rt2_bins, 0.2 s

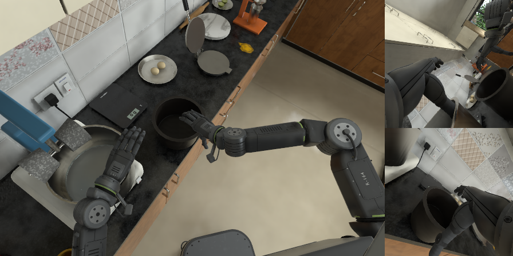R 552 158 180, 26 16 -95, 80 52 31, 81, tips 13 -31 89, 18 110 90, 3 111 90, -11 111 87, -26 104 71. L 477 365 275, 72 -34 -61, -45 45 -77, 81, tips 14 31 89, 18 -110 90, 3 -111 91, -11 -111 88, -26 -105 70. Camera 200 321 906, 45 -20 -87, -21 -97 11

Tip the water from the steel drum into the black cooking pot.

0 128 128 128 128 128 128 0 128 128 128 128 128 128 128 128 128 128 128 128 128 128 128 125 122 128 128 129 127 0 127 128 129 128 128 128 128 128 128 128 128 128 128 128 128
